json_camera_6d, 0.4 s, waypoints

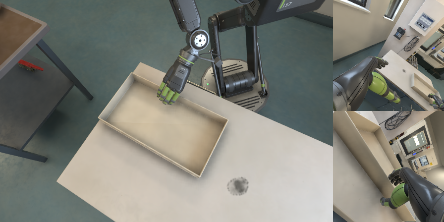R 17 -61 771, -33 44 83, -30 79 -54, 53, tips 15 12 124, 21 80 125, 4 81 125, -12 81 122, -28 83 109. L 674 -206 477, -87 34 37, -23 -92 31, 96, tips 15 12 123, 21 -106 124, 4 -106 125, -13 -107 122, -28 -104 102. Camera 720, -6 -38 -92
{"right": {"position": [0.017, -0.061, 0.771], "rotation": [0.892, 0.433, 0.128, -0.305, 0.786, -0.538], "gripper": 0.053, "thumb": [0.015, 0.012, 0.124], "index": [0.021, 0.080, 0.125], "middle": [0.004, 0.081, 0.125], "ring": [-0.012, 0.081, 0.122], "little": [-0.028, 0.083, 0.109]}, "left": {"position": [0.674, -0.206, 0.477], "rotation": [-0.446, -0.185, -0.876, -0.231, -0.922, 0.312], "gripper": 0.096, "thumb": [0.015, 0.012, 0.123], "index": [0.021, -0.106, 0.124], "middle": [0.004, -0.106, 0.125], "ring": [-0.013, -0.107, 0.122], "little": [-0.028, -0.104, 0.102]}}

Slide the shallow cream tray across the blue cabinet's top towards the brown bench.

{"right": {"position": [0.019, -0.085, 0.716], "rotation": [0.886, 0.440, 0.146, -0.301, 0.786, -0.539], "gripper": 0.053, "thumb": [0.015, 0.012, 0.124], "index": [0.021, 0.080, 0.125], "middle": [0.004, 0.081, 0.125], "ring": [-0.012, 0.081, 0.122], "little": [-0.028, 0.083, 0.109]}, "left": {"position": [0.674, -0.206, 0.477], "rotation": [-0.445, -0.186, -0.876, -0.230, -0.922, 0.312], "gripper": 0.096, "thumb": [0.015, 0.012, 0.123], "index": [0.021, -0.106, 0.124], "middle": [0.004, -0.106, 0.125], "ring": [-0.013, -0.107, 0.122], "little": [-0.028, -0.104, 0.102]}}
